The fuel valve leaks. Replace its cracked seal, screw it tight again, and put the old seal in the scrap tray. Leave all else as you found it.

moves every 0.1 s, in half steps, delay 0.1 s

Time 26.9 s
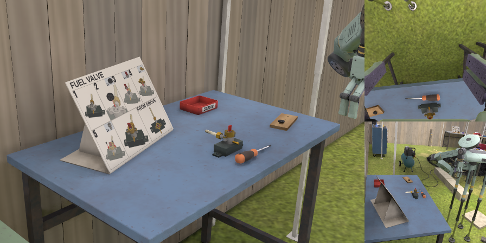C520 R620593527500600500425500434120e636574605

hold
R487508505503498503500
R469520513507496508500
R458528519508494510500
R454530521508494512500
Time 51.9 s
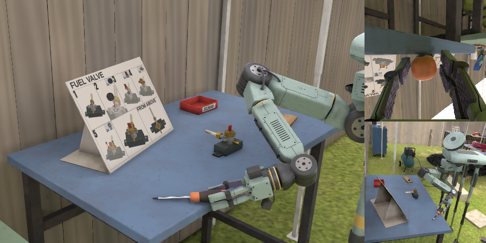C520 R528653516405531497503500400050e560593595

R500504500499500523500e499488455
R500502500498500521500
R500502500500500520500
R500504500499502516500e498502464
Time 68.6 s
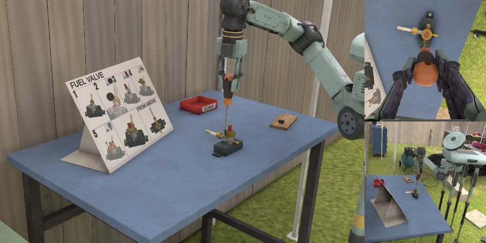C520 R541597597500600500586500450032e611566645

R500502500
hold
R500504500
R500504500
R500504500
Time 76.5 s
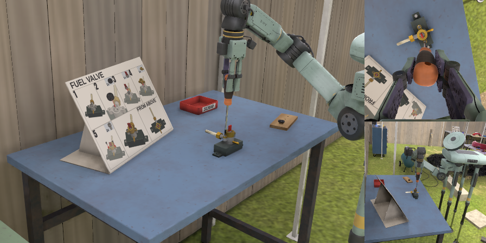C520 R541597597499600500545500410032e602578648

R500500500500544500500
R500500500500588500500e529460494
R500500500500602500500
R500500500500600500500
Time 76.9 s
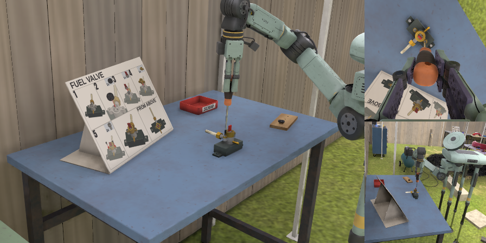C520 R541597597500600501503501400032e605574648

R498500500498602500500e513482495
R500498500498600500500e498506502
R500500500500600500500e500502500
R500500500500600500500e502498500
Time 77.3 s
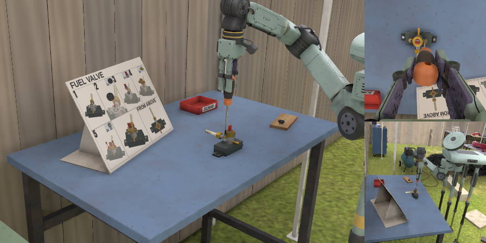C520 R541597597500600500433500426032e609570647

R500500500500602500500e497506503
R500500500500604500500e500500500
R498500500500602500500e502498500
R500498500500602500500e496504501
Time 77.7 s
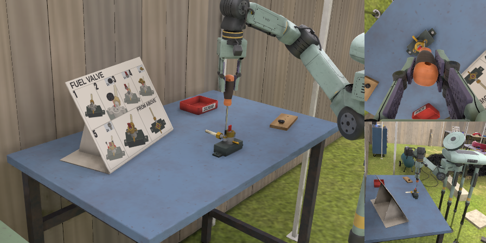C520 R541597597500600500400500494032e609570646

R500500500500604500500e500500500
R500500502500600500500e504498501
R500500502500602500500e504500501
R500500500500602500500e502500502
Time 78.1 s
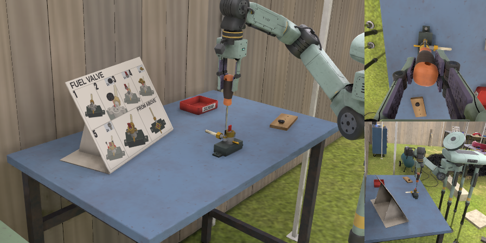C520 R541597597500600500426500567032e609569646

R500500500500602500500e500500500
R500500500500602500500e500500500
R500500500500602500500e502500500
R500500500500602500500e500500500
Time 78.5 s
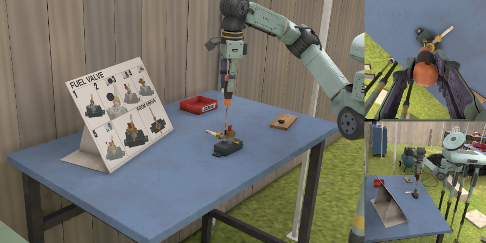C520 R541597597500600500494500600032e609569646

R502500500500602500500e500502502
R502500500500604500500e500500502
R500498500500604500500e500500500
R500500498500596500500e500500500
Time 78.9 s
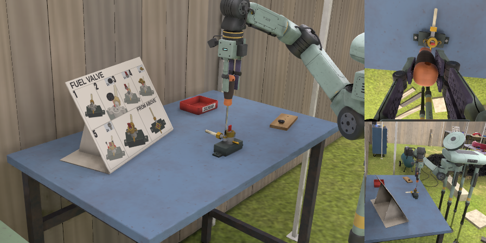C520 R541597597500600500566500575032e609569647

R500502498500568500500e494506501
R500502500500538500500
R500504500500516500500
R500504500
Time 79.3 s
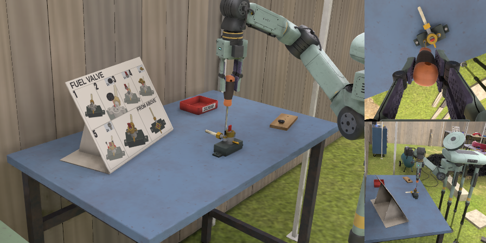C520 R541598597500600500592500539032e609570647

R500504500
R500504500500498500500
R500504500500488500500
R500504500500472500500
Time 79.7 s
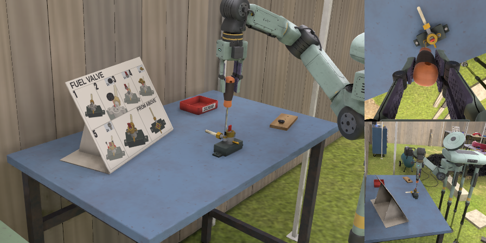C520 R541599597500600500592500540032e609570647

R500502500500442500500
R500504500500414500500
R500504500500402500500
R500502500500400500500
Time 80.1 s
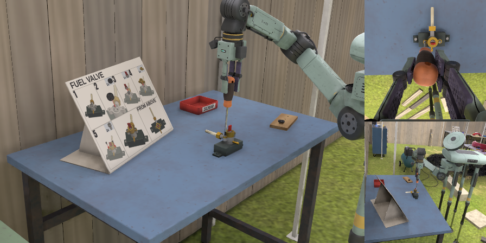C520 R541599597500600500561500579032e606575648

R498504500500398500500e482526504
R498504502500398500500e494510501
R500504502498400500500e500504502
R498504500500402500500e500502502
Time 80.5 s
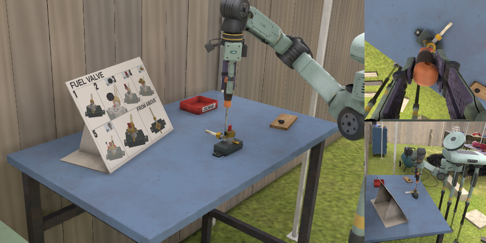C520 R541599597500600500489500599032e602580649

R498504500500400500500e500500500
R500504500500398500500e502500502
R500504500500400500500e500502502
R500502500500398500500e500502502
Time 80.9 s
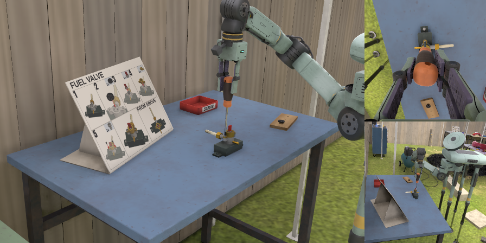C520 R541599597499600500424499565032e602580649

R500502500500398500500e500502502
R500502500500398500500e500502502
R498502500500400498500e500500500
R498504500500398498500e500500500
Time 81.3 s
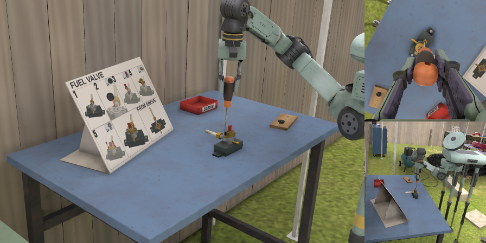C520 R541598597499600500400499494032e602580649

R500504500500400500500e502502502
R500504500500400500500e502502502
R500504500500398500500e500502502
R500504500500400500500e500502502
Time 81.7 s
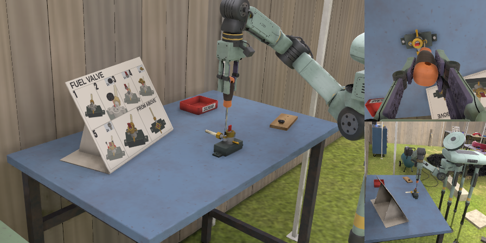C520 R541598597500600500431500427032e602580649

R500504500500398500500e500502502
R500504500500400500500e500502502
R500504500500398500500e502502502
R500504500500400500500e502502502
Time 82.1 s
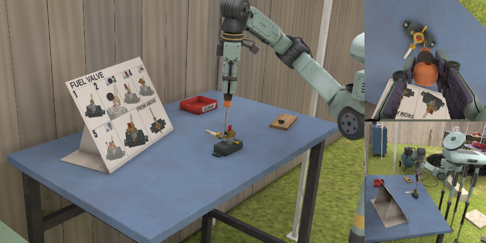C520 R541598597500600500501500400032e602580649

R500502500500424500500e502500502
R500502500500456500500
R500500500e502496500
R500498500500502500500
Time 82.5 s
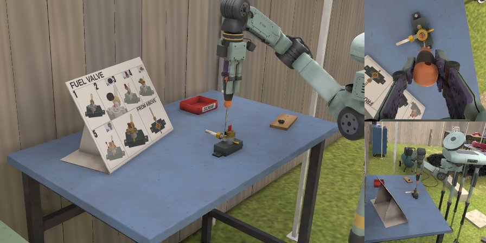C520 R541598597500600500547500412032e602580649

R500494500500510500500
R500492502
R500492502500502500500
R500494500
